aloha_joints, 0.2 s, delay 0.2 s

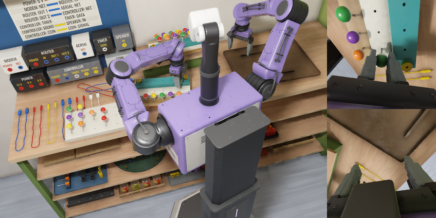R joints 170 34 -13 106 -15 -70 81, 441 -439 171, 0 0 -100, -90 -44 0, 94. L joints 109 1 71 82 86 90 91, 457 -86 106, -1 0 -100, 68 -73 -1, 24. Torso joints 706. Base. Camera -591 426 1159, 64 -25 -73, -46 -89 -9
[1.903, 0.015, 1.246, 1.426, 1.503, 1.578, 1.587, 0.26, 2.960, 0.587, -0.229, 1.845, -0.265, -1.217, 1.416, 1.00, 0.706, 0.000, 0.000, 0.000]

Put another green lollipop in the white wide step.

[1.886, 0.012, 1.239, 1.430, 1.493, 1.559, 1.603, 0.20, 2.960, 0.587, -0.229, 1.845, -0.265, -1.217, 1.416, 1.00, 0.706, 0.000, 0.000, 0.000]
